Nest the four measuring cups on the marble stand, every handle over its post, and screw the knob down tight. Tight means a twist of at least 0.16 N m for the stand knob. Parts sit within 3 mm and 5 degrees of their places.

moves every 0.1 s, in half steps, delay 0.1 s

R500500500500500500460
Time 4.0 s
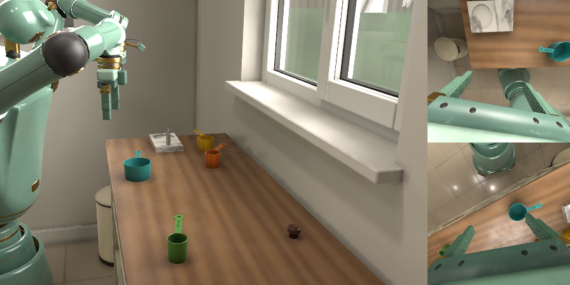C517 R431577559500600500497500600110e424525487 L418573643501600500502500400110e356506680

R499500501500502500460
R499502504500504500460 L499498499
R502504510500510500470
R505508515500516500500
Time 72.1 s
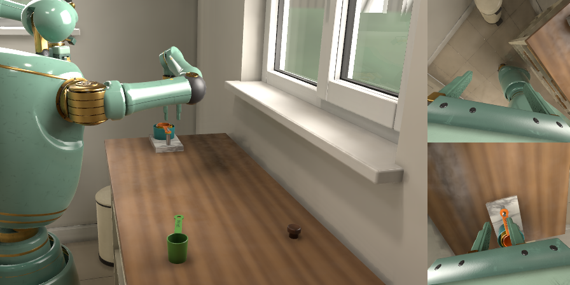C517 R465603649500600500403500475035e486560580 L356574671501600501577500436110e288506648

B500500448
B500500456
B500500471
hold
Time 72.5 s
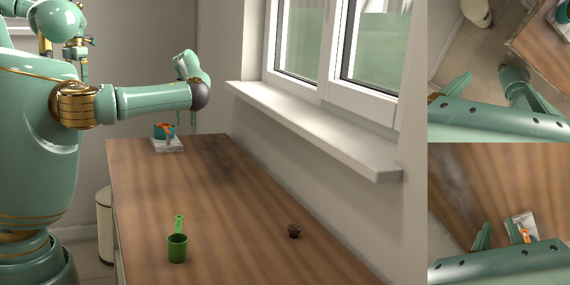C517 R480603630500600500400500491035e489560561 L375573669501600501566500425110e303506657

hold
hold
hold
hold
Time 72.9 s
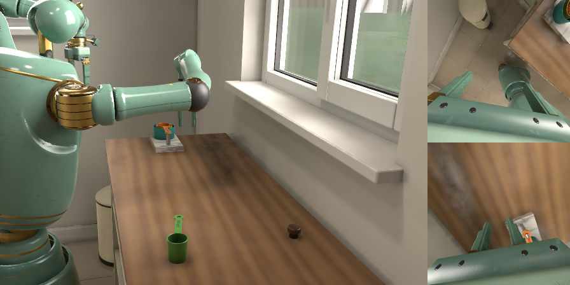C517 R480603629500600500400500492035e489560558 L376573669501600501565500424110e305506658

hold
R501498496500498500500
R504498490500494500500
R510498480500488500500
R515498471500482500500
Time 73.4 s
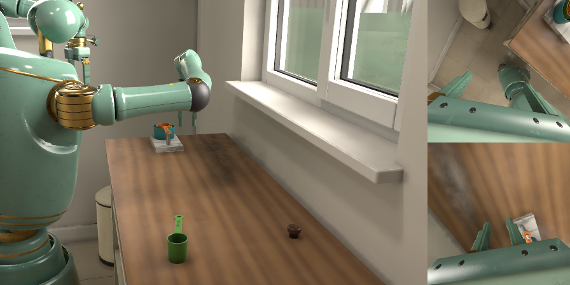C517 R481603628500600500401500490035e489560557 L376573669501600501565500424110e305506658

R519496461500476500500
R524496452500470500500
R525496445500466500500
R525496439500464500500
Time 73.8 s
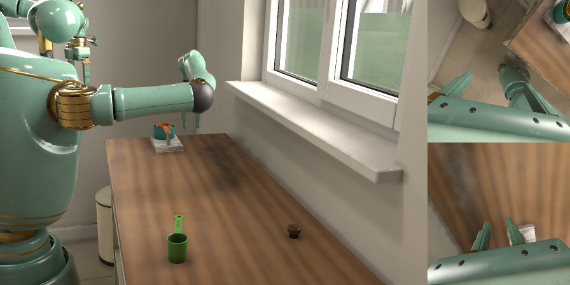C517 R485603620500600500404500472035e493559549 L376573669501600501565500424110e305506658

R523496438500464500500
R522496436499464501500
R522496436497462500500
R519496437499464499500
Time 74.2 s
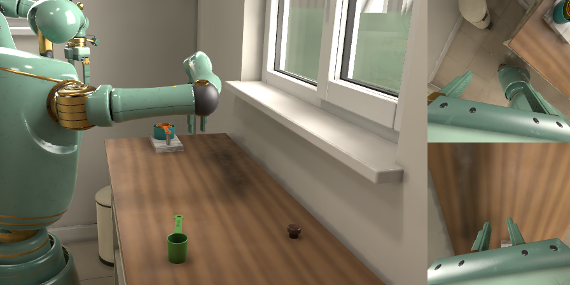C517 R490602607500600501415500447035e495557535 L376573669501600501565500424110e305506658

R518496435500464500500
R516498434500464500500
R516498434500464500500
R515498435497464500500
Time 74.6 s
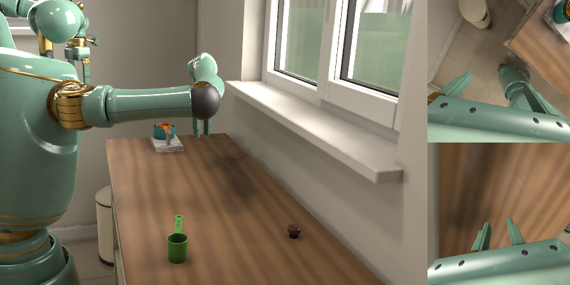C517 R494602592500600501433501425035e496556520 L376573669501600501565500424110e305506658

R512498436497464500500
R512498436500464500500
R512498433500462500500
R509498433500464500500
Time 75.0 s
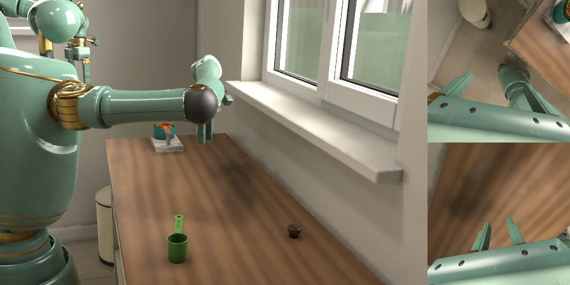C517 R497601578500600501457500410035e494555506 L376573669501600501565500424110e305506658

R508498434499464501500
R508498434497462500500
R505498435499464499500
R506500433500464500500
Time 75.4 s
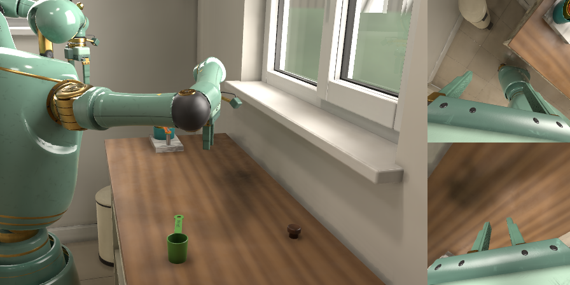C517 R499601564500600500484500401035e489556493 L376573669501600501565500424110e305506658

R505502432500464500500
R503500433500464500500
R499500435499462499500
R499500435497462500500
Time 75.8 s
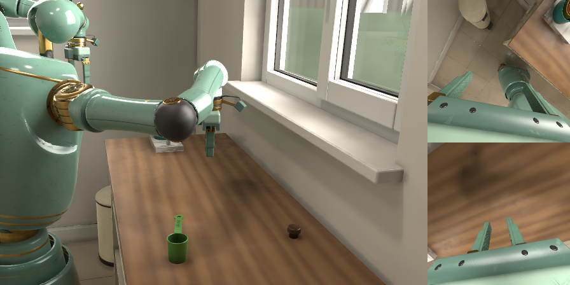C517 R501601549500600501511501401035e482558480 L376573669501600501565500424110e305506658

R499502435499464501500
R496502435500464500500
R495502434499462499500
R493502432499462499500
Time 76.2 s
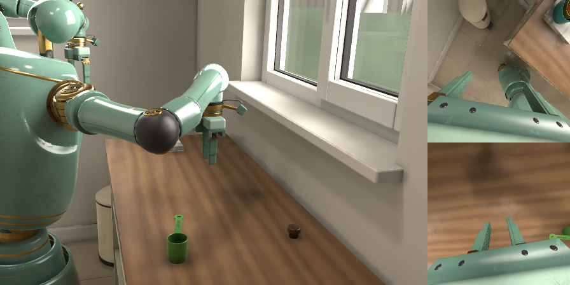C517 R500602535500600501538500408035e473562469 L376573669501600501565500424110e305506658

R492502434499464501500
R492502434499464501500
R491502435500464500500e450518466
R488504436500464500500
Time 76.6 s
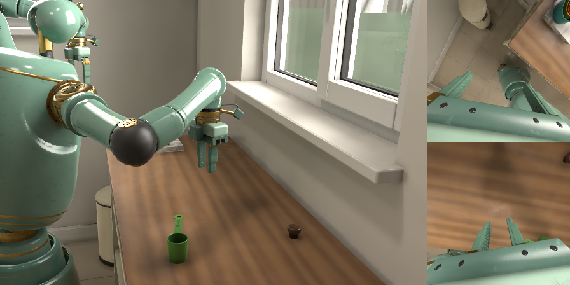C517 R499603520500600500563500422035e462565460 L376573669501600501565500424110e305506658

R486504434499462499500
R486504434497462500500
R485506436499464501500
R484508437500464500500e442504478
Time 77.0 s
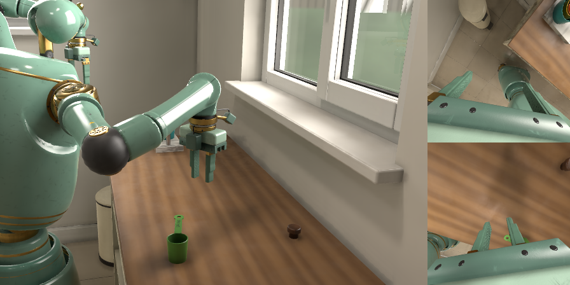C517 R497603507500600500580500440035e450567454 L376573669501600501565500424110e305506658

R481510437500462500500
R481512437500462500500
R480514439500464500500
R476516443499464499500
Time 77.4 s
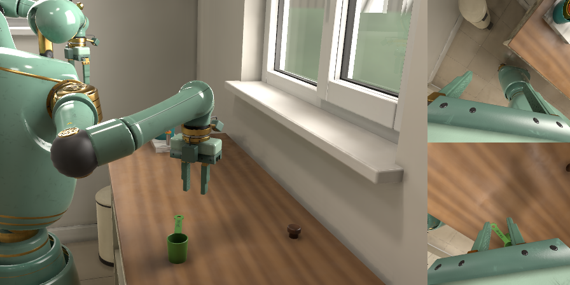C517 R493606493500600500594500465035e436567449 L376573669501600501565500424110e305506658

R474520448499464499500e443496492
R475522453499468501500e452502494
R481524464499474501500
R486524477500480500500
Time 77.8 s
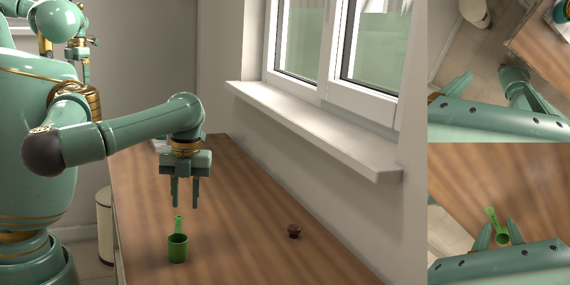C517 R488610480500600500600500494035e424566447 L376573669501600501565500424110e305506658

R492520488500486500500
R496512496500492500500
R499506499
hold
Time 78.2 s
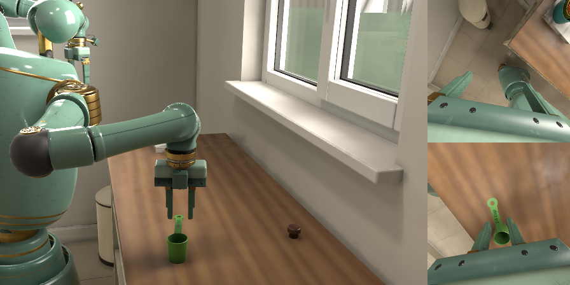C517 R486615477500600500600500505035e420566447 L376573669501600501565500424110e305506658

hold
hold
R500500500500500500494
R499502501
R499508501500498500497
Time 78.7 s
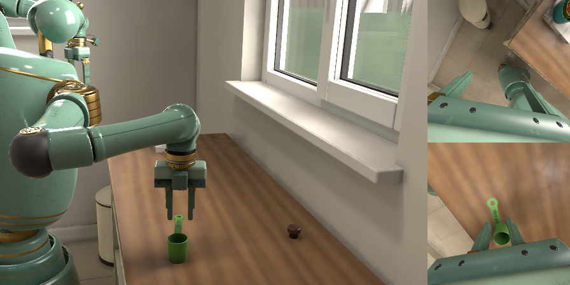C517 R486615477500600500600500505035e420567447 L376573669501600501565500424110e305506658

R497512500
R496514502
R497516503499500499500
R497516503
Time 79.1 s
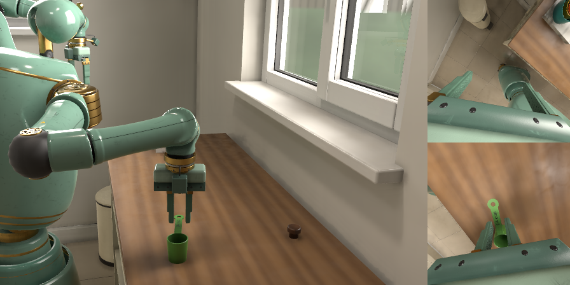C517 R485618477500600500600500506026e420567447 L376573669501600501565500424110e305506658

R497512503
R499508501
R499504501
hold
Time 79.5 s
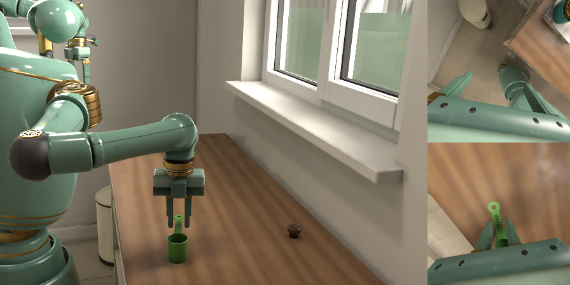C517 R485620478500600499600500506026e419568447 L376573669501600501565500424110e305506658

R499500499
R499500499500500500494
hold
R500500500500500500494
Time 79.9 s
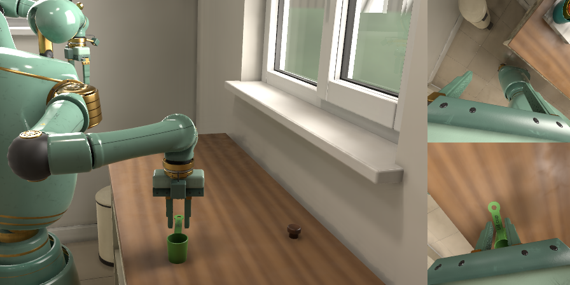C517 R485621478500600499600500506022e419568447 L376573669501600501565500424110e305506658

R500500500500500500494
R500498500500500500494
hold
R499500499500498500494
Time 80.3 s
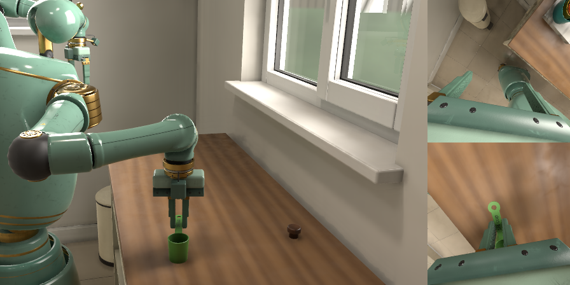C517 R485621478500600499600500506016e419568447 L376573669501600501565500424110e305506658

hold
hold
hold
R500492500500502500500e500504500
R501486501e503500500
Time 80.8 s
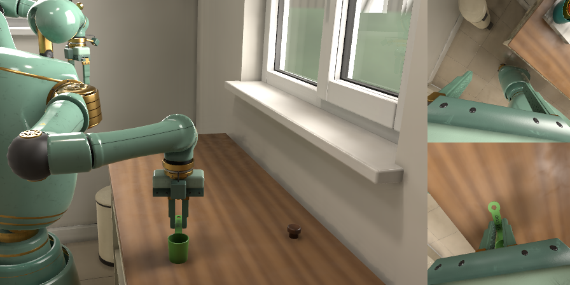C517 R485621478500600499600500507015e419568447 L376573669501600501565500424110e305506658

R500480503500502500500e507494501
R502474504499504501500e508492500
R506472511500508500500
R511474521500514500500
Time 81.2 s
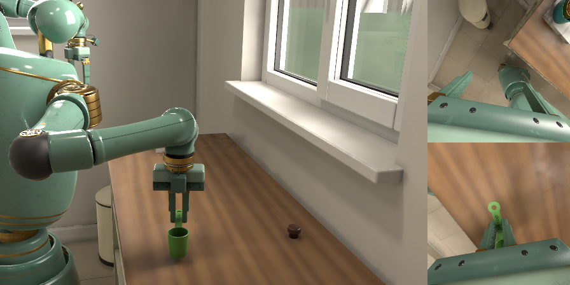C517 R485617478500600499600500505015e420568447 L376573669501600501565500424110e305506658

R517474532500522500500
R524472540500528500500
R525476547500530500500
R523478550500530500500e554508508
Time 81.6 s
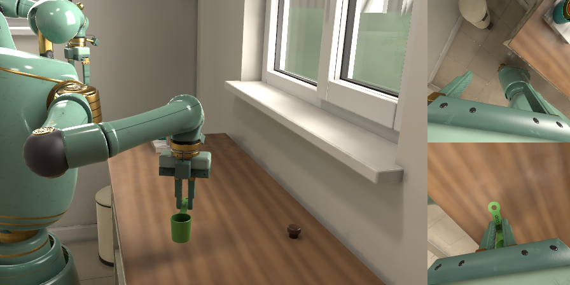C517 R489611485500600499599500489015e428566447 L376573669501600501565500424110e305506658

R519482551500530500500
R516484554500530500500
R516486560500530500500
R516486563501530499500
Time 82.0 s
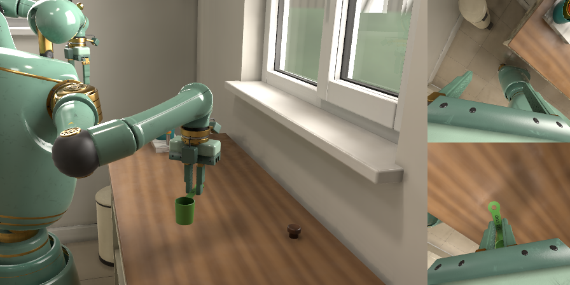C517 R493607496500600499594500467015e440567450 L376573669501600501565500424110e305506658

R516488566501532499500
R515488570501532501500
R514488574501532501500e569498534
R513490576501534499500e567496539
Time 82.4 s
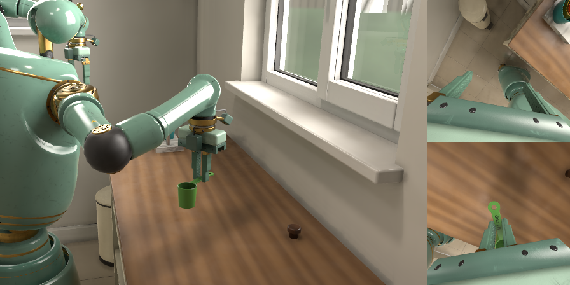C517 R496604511499600499584500445015e454566456 L376573669501600501565500424110e305506658

R511490577501534499500
R510490579500534500500
R507490579500534500500
R507490579501534499500
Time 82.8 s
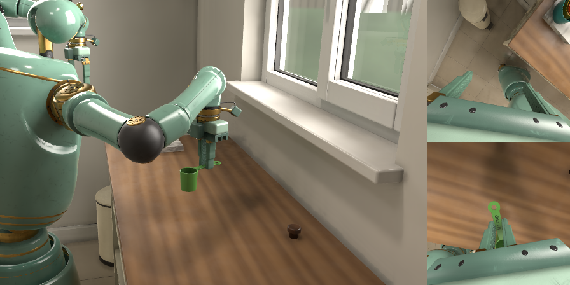C517 R499602528499600499567500425015e469564465 L376573669501600501565500424110e305506658

R505490579503534500500
R502492576503532500500
R499490577501532499500
R496490577501534499500
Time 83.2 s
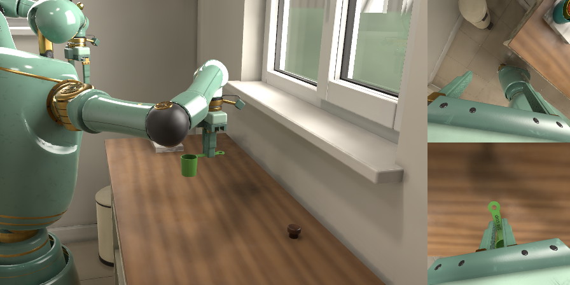C517 R500600545499600499546500411015e480559478 L376573669501600501565500424110e305506658

R492490576500534500500e536478562
R487490577501534501500
R486490579503534500500
R483492582501532499500
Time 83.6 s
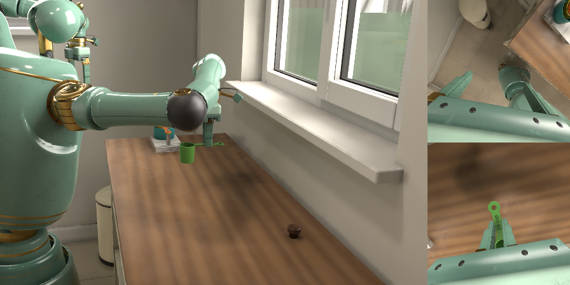C517 R498598562499600499521499402015e488554492 L376573669501600501565500424110e305506658

R483492582500532500500
R482492580501534501500
R480494579503534500500
R482494578501534499500
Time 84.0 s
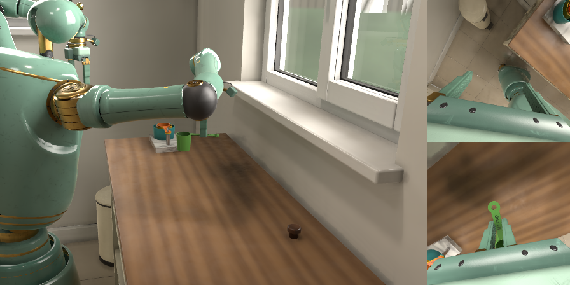C517 R495597581499600499496499400015e494553509 L376573669501600501565500424110e305506658

R480494576500534500500
R479494575500532500500
R476498575501532499500
R473498575503534500500
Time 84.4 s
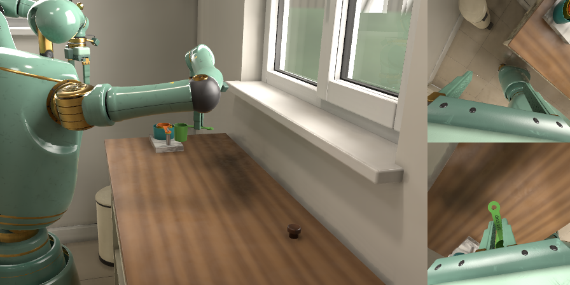C517 R490595598499600499471499404015e496552527 L376573669501600501565500424110e305506658

R469498577503536500500
R468496578501536499500
R462496579500534500500
R459496576500534500500
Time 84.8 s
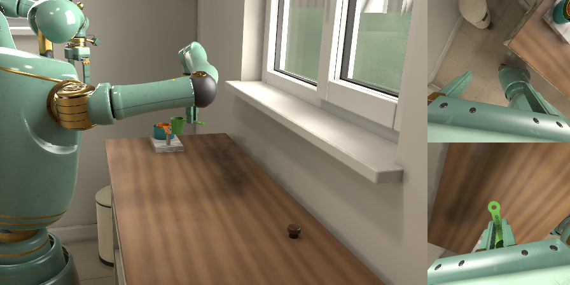C517 R484595615500600500446500416015e493553544 L376573669501600501565500424110e305506658

R460498575501536499500
R460498572503534500500
R460498569503532500500
R463498563501532499500
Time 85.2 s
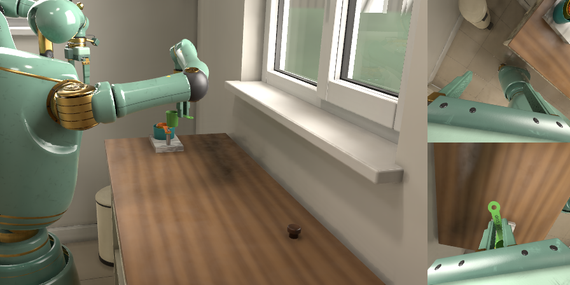C517 R475595632499600500426499432015e487553561 L376573669501600501565500424110e305506658

R464498556501530499500
R466498550501526499500
R467500546501526501500
R470500543501526501500
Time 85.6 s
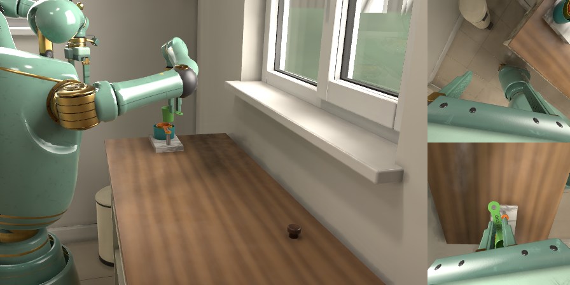C517 R467595644500600500413500451015e478553574 L376573669501600501565500424110e305506658

R473504540501524499500
R474506535501522499500
R479506524501518499500
R485508516500512500500
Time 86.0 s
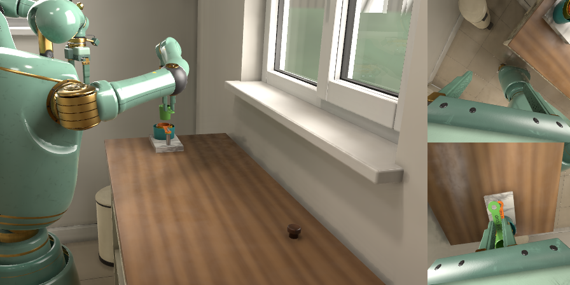C517 R462596652500600500406500466015e470554583 L376573669501600501565500424110e305506658

R493510507
R499512501
R499512499503500500500
R499514499
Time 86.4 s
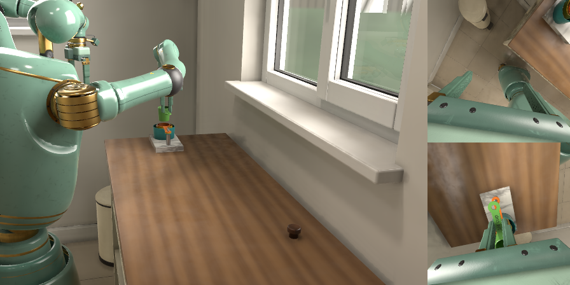C517 R459598656500600500404500473015e468555585 L376573669501600501565500424110e305506658

R500512500
R500508500
hold
hold
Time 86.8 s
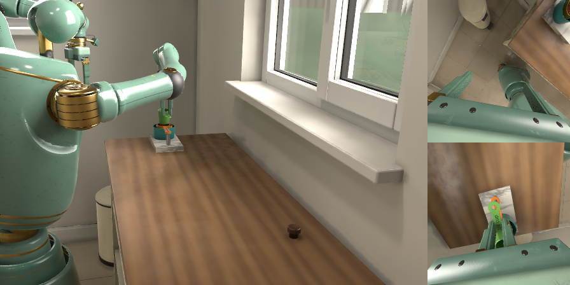C517 R459601656500600501404500473015e469557584 L376573669501600501565500424110e305506658

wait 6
R499500499
R499502499
R500504500
R500506500
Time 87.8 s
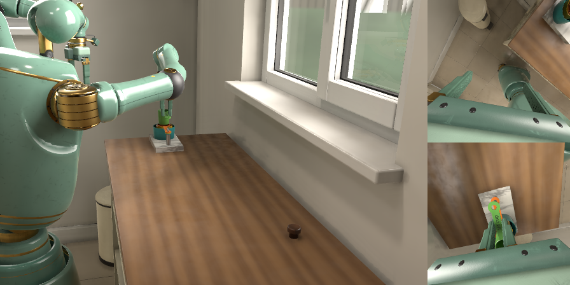C517 R459601656500600501404500473015e469558584 L376573669501600501565500424110e305506658

R499508499
R499508499
R500508500
R500510500
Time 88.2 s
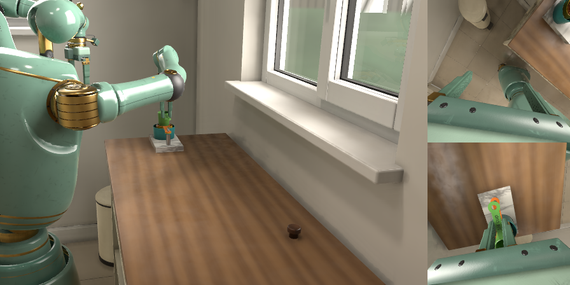C517 R459603656500600501404500473015e469559584 L376573669501600501565500424110e305506658

R500510500
R501510499
R500510497
R499510499
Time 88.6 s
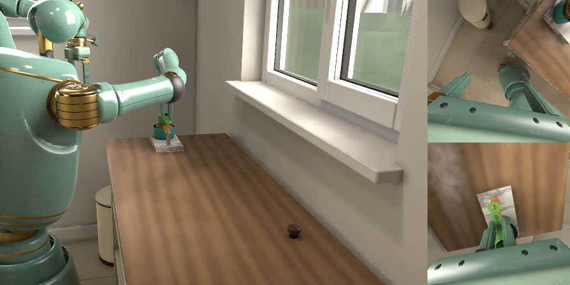C517 R459606656500600501404500473015e469560584 L376573669501600501565500424110e305506658

R500510500
R500510500
R500510500
R499508499
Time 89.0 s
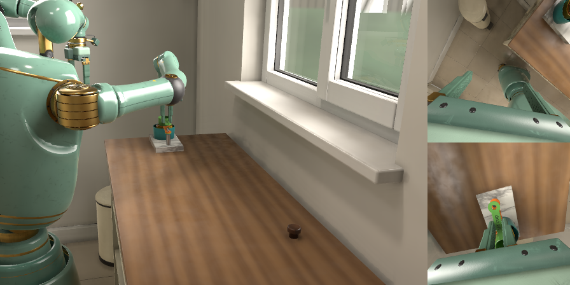C517 R459608656500600501404500473015e469562584 L376573669501600501565500424110e305506658

R499508499
R500506500
hold
R499500499
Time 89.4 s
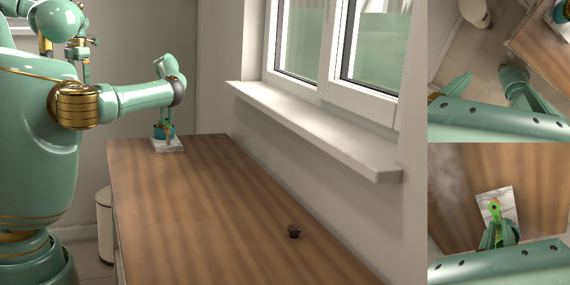C517 R459610656500600501404500473015e470563584 L376573669501600501565500424110e305506658

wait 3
R499500499
hold
R499502499
hold
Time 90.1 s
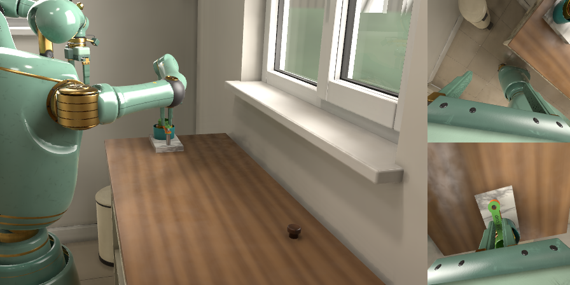C517 R459611656500600501404500473015e470564584 L376573669501600501565500424110e305506658

hold
R499502499
hold
R500502500
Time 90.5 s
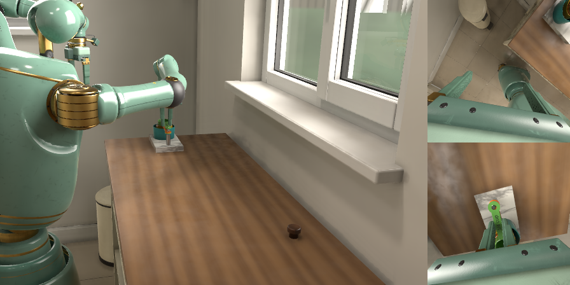C517 R459611656500600501404500473015e470564584 L376573669501600501565500424110e305506658

R500504500
R499504499
R499504499
R500504500
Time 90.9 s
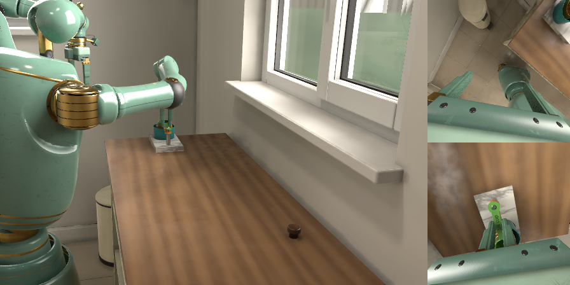C517 R459612656500600501404500473015e470565584 L376573669501600501565500424110e305506658

R500506500
R499506499
R500504497
R500504497
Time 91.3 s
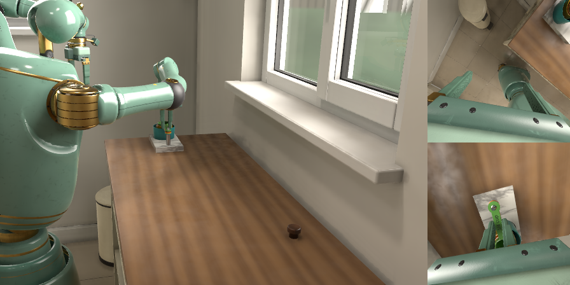C517 R459613656500600501404500473015e470565584 L376573669501600501565500424110e305506658

hold
hold
R499502499
hold
R500498500
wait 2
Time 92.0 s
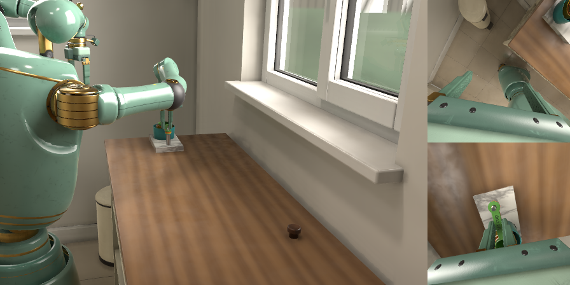C517 R459614656500600501404500473015e470566584 L376573669501600501565500424110e305506658

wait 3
R499500499500500500514
R499500499500500500503
hold
hold
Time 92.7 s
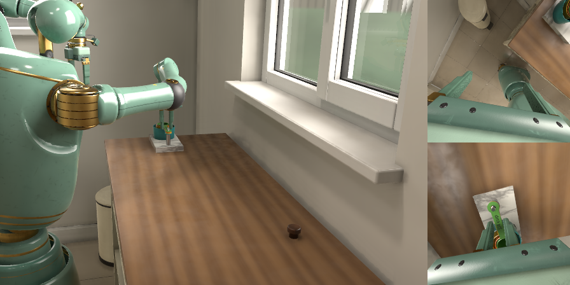C517 R459614656500600501404500473022e470566584 L376573669501600501565500424110e305506658

R500498497500500500518
hold
R500498500
hold
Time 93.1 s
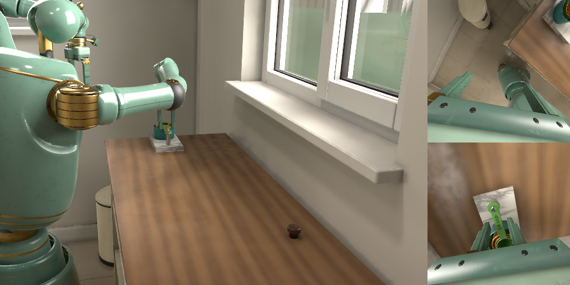C517 R459614656500600501404500473036e470566584 L376573669501600501565500424110e305506658

R500498500500500500514
R499496499
R499490499
R499482499
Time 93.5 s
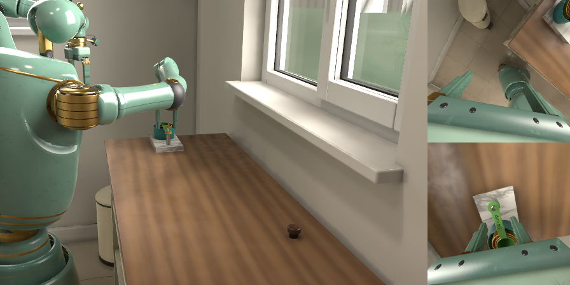C517 R459613656500600501404500473050e470565584 L376573669501600501565500424110e305506658

R500476500
R500476500
R499480499
R500488497
